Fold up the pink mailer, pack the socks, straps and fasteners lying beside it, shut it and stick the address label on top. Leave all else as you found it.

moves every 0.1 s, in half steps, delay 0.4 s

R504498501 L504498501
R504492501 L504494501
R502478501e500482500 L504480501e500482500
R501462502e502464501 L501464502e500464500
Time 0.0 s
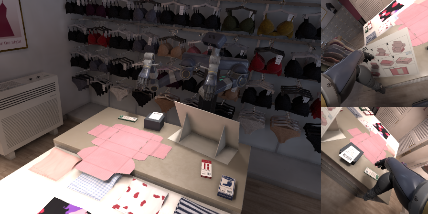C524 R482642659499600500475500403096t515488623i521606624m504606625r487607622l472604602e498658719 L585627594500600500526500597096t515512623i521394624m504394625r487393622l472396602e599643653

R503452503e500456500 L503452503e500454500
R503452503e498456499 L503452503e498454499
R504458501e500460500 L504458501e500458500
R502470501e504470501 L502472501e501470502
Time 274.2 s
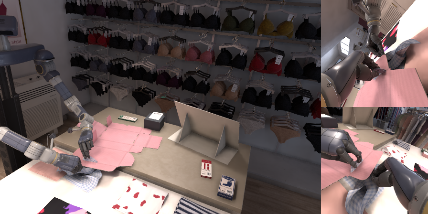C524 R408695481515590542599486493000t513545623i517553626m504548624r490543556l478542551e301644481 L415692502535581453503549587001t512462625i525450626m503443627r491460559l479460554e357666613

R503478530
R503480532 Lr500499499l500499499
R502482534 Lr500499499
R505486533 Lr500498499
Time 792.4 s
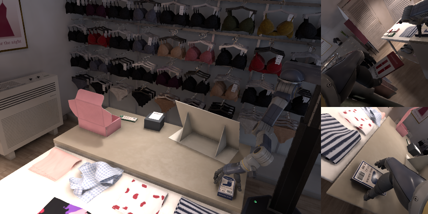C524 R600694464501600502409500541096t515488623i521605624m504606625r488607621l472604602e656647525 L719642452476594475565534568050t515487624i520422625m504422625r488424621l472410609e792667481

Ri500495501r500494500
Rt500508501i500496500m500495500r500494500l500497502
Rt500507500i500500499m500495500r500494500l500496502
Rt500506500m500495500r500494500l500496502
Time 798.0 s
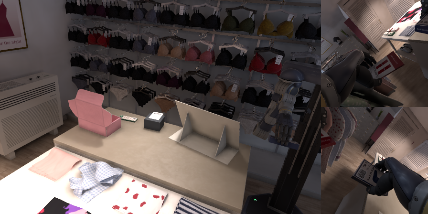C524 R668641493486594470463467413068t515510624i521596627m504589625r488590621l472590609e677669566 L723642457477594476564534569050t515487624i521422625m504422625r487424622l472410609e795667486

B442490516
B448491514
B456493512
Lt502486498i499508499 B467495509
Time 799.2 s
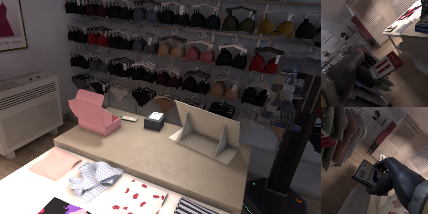C524 R692640535488594468472466410068t515510624i521596627m504589625r488590621l472590609e696670609 L750642504479594473557534574050t516487624i521422625m504422625r487425622l472410609e820667540

B478443504
B478440504
Rt500511499r499498500 B478439504
B478441504
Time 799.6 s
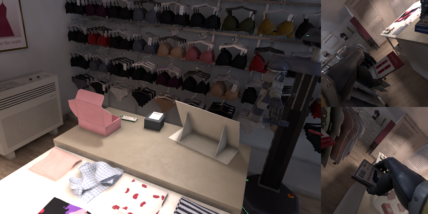C524 R679640549489594467472465410068t515510624i521596627m504589625r488590621l472590609e685670620 L738642518479594473557535575050t515487624i521422625m504422625r488425622l472410609e809667552

B479444503
B481448503
B483454503
B486463502
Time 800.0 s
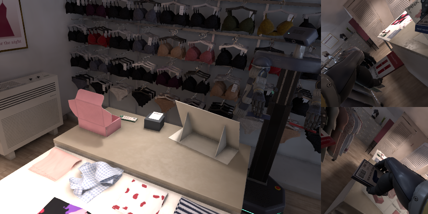C524 R661640568489594467473466410068t516510624i521596627m504589625r487590621l472590609e665670639 L720642538479594473556534576050t515487624i521422625m504422625r488425622l472410609e791667573

B490472501
B494482501
hold
B499497500
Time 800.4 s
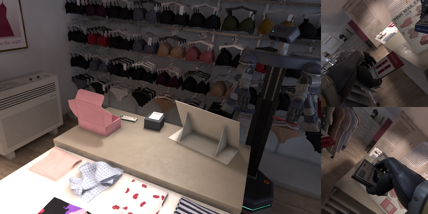C524 R645640584490594467474465410068t516510624i521596627m504589625r487590621l472590609e649670656 L704642555480594472555534576050t515487624i521422625m504422625r488425622l472410609e774667591

B500493500
B500486500
B501479500
B501473500
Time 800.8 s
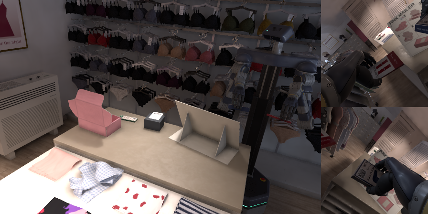C524 R640640589490594467474465410068t516510624i521596627m504589625r487590621l472590609e642670662 L700642560480594472555534576050t515487624i521422625m504422625r488425622l472410609e768667598

B500468500
B500463500
B501459501
Rt498511499r501498500 B501454501
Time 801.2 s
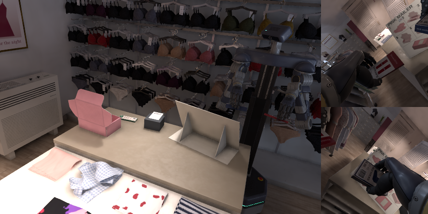C524 R635640591489594467475465410068t516510624i521596627m504589625r487590621l472590609e637670665 L694642562479594472555534576050t515487624i521422625m504422625r488425622l472410609e763667600

B501450500
B501445500
B501442500
B501439500
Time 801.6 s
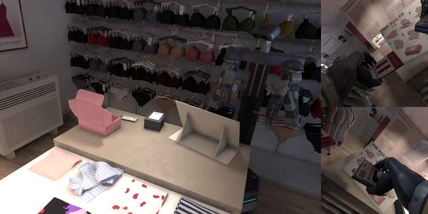C524 R619640598489594467475465410068t516510624i521596627m504589625r487590621l472590609e623670671 L679642569480594472555534576050t515487624i521422625m504422625r488425622l472410609e749667607

B502436500
B502433500
B501432500
B501431500
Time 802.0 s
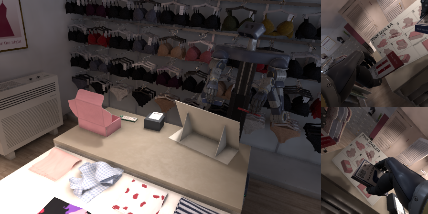C524 R597640608490594467475466410068t516510624i521596627m504589625r488590621l472590609e601670681 L656642579480594472555534576050t515487624i521422625m504422625r488425622l472410609e727667616

B502430500
B502429500
B501430500
B501431500
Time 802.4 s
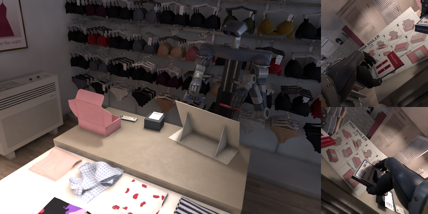C524 R570640620490594467475466410068t516510624i521596627m504589625r488590621l472590609e575670693 L629642591480594472555534576050t515487624i521422625m504422625r488425622l472410609e701667628

B501432500
B502433500
B502436501
B501439501
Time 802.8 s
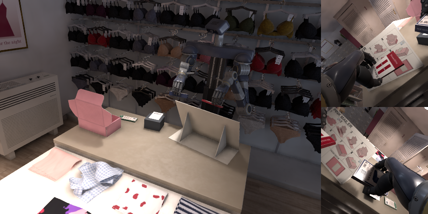C524 R541640632490594467475466410068t516510624i521596627m504589625r488590621l472590609e546670705 L601642603480594472555534576050t515487624i521422625m504422625r488425622l472410609e672667640

B501442500
B501445500
B501449500
B501453500
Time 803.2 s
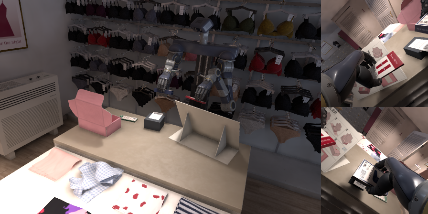C524 R515640644490594467475465410068t516510624i521596627m504589625r488590621l472590609e519670717 L574642615480594472555534576050t515487624i521422625m504422625r488425622l472410609e645667652

B501458500
B501463500
B501469500
B500474500
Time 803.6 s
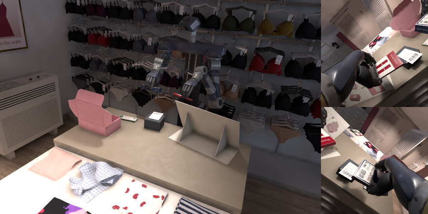C524 R493640654490594467475465410068t516510624i521596627m504589625r488590621l472590609e497670727 L553642625480594472555534576050t515487624i521422625m504422625r488425622l472410609e623667662

B500479500
B500485500
B500491500
B500496500
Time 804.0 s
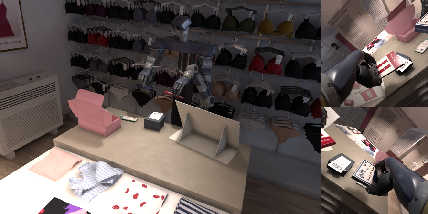C524 R479640660490594467475465410068t516510624i521596627m504589625r488590621l472590609e482670733 L538642631480594472555534576050t515487624i521422625m504422625r488425622l472410609e608667669

B502493500
B505482500
B507470501
B510459501
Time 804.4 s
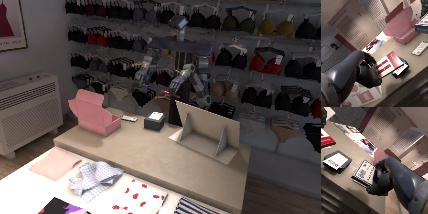C524 R473640662490594467475465410068t516510624i521596627m504589625r488590621l472590609e475670736 L533642633480594472555534576050t515487624i521422625m504422625r488425622l472410609e602667672

B512450500
Rt500511500 B513443500
B514440501
B515438501
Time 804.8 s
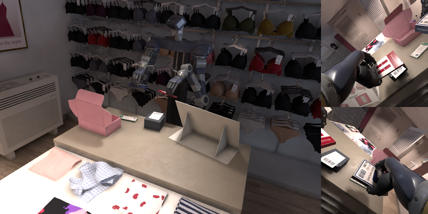C524 R466640663489594467475466409068t516510624i521596627m504589625r488590621l472590609e468670738 L526642634479594472554534577050t515487624i521422625m504422625r488425622l472410609e594667673

B515439501
B514443501
B512449500
B510457500
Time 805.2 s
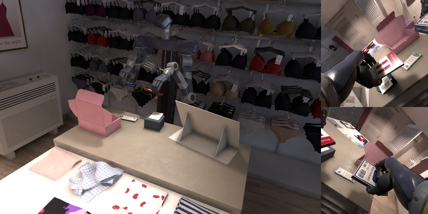C524 R439640669490594467475465410068t516510625i521596627m504589625r488590621l472590609e444670742 L499642640480594472555534576050t515487624i521422625m504422625r488425622l472410609e570667678

B508467500
B505478500
B502490500
Lt499486498m501505499r499501500
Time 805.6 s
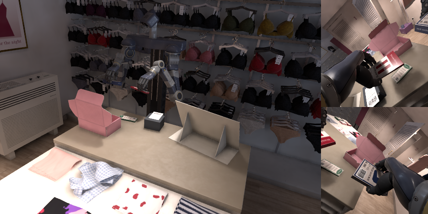C524 R414641674490594467475466410068t516510625i521596627m504589625r488590621l472590609e418670747 L474642645480594472555534577050t515487624i521422625m504422625r488425622l472410609e545667683

hold
hold
hold
hold
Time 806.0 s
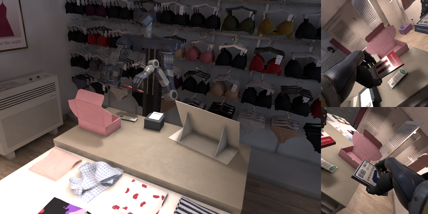C524 R406640676490594467475465410068t516510625i521596627m504589625r488590621l472590609e408670749 L466642647480594472555534577050t515487624i521422625m504422625r488425622l472410609e535667686

Rt498511499
hold
hold
hold
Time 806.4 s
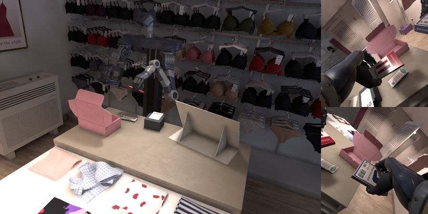C524 R407640675490594467475466409068t516510625i521596627m504589625r488590621l472590609e408670749 L467642647480594472554534577050t514487624i521422625m505422626r487425622l472410609e535667686

Lt501486498i500507499 B507499500
B519496499
B531494498
B537493498
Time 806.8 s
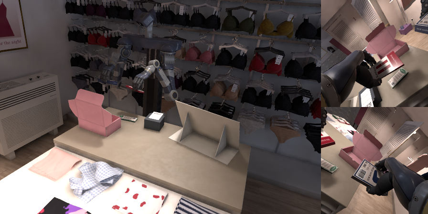C524 R407640675490594467475465410068t516510624i521596627m504589625r488590621l472590609e408670749 L467642647480594472554534577050t514487624i521422625m505422626r487425622l472410609e535667686

B534494498
B522496499
hold
hold
